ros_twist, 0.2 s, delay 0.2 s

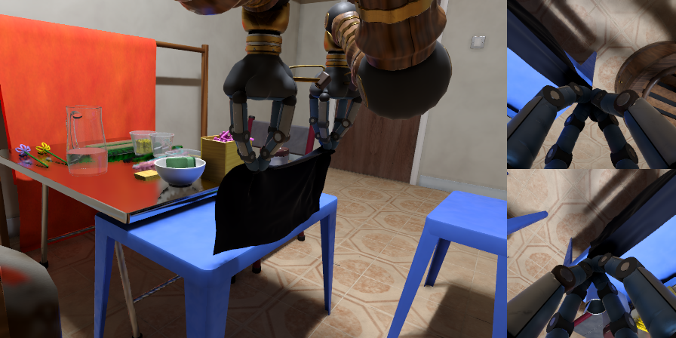R 681 -529 673, 1 -1 -100, 71 70 0, 0, tips 0 -6 181, 12 0 180, 0 11 180, -10 2 180. L 461 -310 673, 0 0 -100, -71 -70 0, 1, tips 0 9 180, 13 0 179, 0 -12 179, -11 1 179. Camera -122 -215 805, 96 -14 -25, -14 -99 5

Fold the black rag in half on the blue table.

right_twist: {linear: {x: -0.013, y: -0.010, z: 0.039}, angular: {x: 0.03, y: -0.01, z: 0.00}}
right_gripper: {position: 0.000}
right_thumb: {thumb_x: 0.000, thumb_y: 0.000, thumb_z: 0.000}
right_index: {index_x: 0.000, index_y: 0.000, index_z: 0.000}
right_middle: {middle_x: 0.000, middle_y: 0.000, middle_z: 0.000}
right_ring: {ring_x: 0.000, ring_y: 0.000, ring_z: 0.000}
left_twist: {linear: {x: -0.008, y: -0.014, z: 0.040}, angular: {x: 0.00, y: 0.00, z: 0.00}}
left_gripper: {position: 0.000}
left_thumb: {thumb_x: 0.000, thumb_y: 0.000, thumb_z: 0.000}
left_index: {index_x: 0.000, index_y: 0.000, index_z: 0.000}
left_middle: {middle_x: 0.000, middle_y: 0.000, middle_z: 0.000}
left_ring: {ring_x: 0.000, ring_y: 0.000, ring_z: 0.000}
